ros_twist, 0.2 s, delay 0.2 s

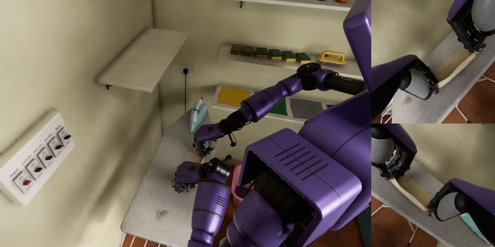R 662 145 937, 2 2 -100, 67 74 3, 0, tips 24 70 218, 37 92 221, 7 90 219, -22 88 213, -48 91 191. L 517 333 923, 2 2 -100, -87 -48 -3, 7, tips 26 -66 218, 37 -100 220, 7 -99 219, -22 -99 213, -48 -103 191. Camera -97 732 2089, 63 -37 -69, -50 -87 2

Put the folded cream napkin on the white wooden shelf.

right_twist: {linear: {x: 0.000, y: 0.000, z: 0.000}, angular: {x: 0.00, y: 0.00, z: 0.00}}
right_gripper: {position: 0.000}
right_thumb: {thumb_x: 0.000, thumb_y: 0.000, thumb_z: 0.000}
right_index: {index_x: 0.000, index_y: 0.000, index_z: 0.000}
right_middle: {middle_x: 0.000, middle_y: 0.000, middle_z: 0.000}
right_ring: {ring_x: 0.000, ring_y: 0.000, ring_z: 0.000}
right_little: {little_x: 0.000, little_y: 0.000, little_z: 0.000}
left_twist: {linear: {x: 0.001, y: 0.001, z: -0.001}, angular: {x: 0.00, y: 0.00, z: 0.00}}
left_gripper: {position: 0.012}
left_thumb: {thumb_x: 0.000, thumb_y: 0.000, thumb_z: 0.000}
left_index: {index_x: 0.000, index_y: 0.000, index_z: 0.000}
left_middle: {middle_x: 0.000, middle_y: 0.000, middle_z: 0.000}
left_ring: {ring_x: 0.000, ring_y: 0.000, ring_z: 0.000}
left_little: {little_x: 0.000, little_y: 0.000, little_z: 0.000}
